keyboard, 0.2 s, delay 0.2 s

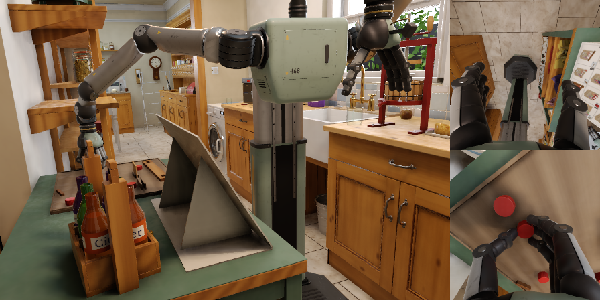R -530 346 1242, -1 100 -1, 100 0 -4, 24, tips 0 -21 145, 23 12 147, 0 21 149, -23 12 147. L 346 52 787, 0 100 0, -96 0 -29, 126, tips 0 76 145, 23 -74 147, 0 -74 147, -23 -74 147. Base. Camera 1227, -1 23 97, 100 5 0

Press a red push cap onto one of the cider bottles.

R> r9 x15
